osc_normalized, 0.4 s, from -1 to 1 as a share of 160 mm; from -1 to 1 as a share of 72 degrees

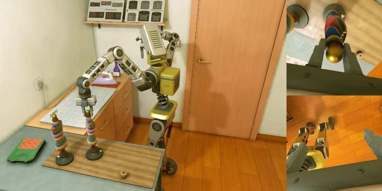R 273 -297 1256, 0 0 -100, 0 -100 0, 110. L 244 612 1165, 0 0 -100, -92 -40 0, 32. Base. Camera -535 1504 1894, 37 -80 -47, -91 -41 -2

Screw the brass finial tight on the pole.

[0.000, 0.000, 0.000, 0.000, 0.000, 0.000, -1.00, -0.003, -0.002, 0.002, 0.002, -0.001, -0.007, 0.16, 0.000, 0.000, 0.000]
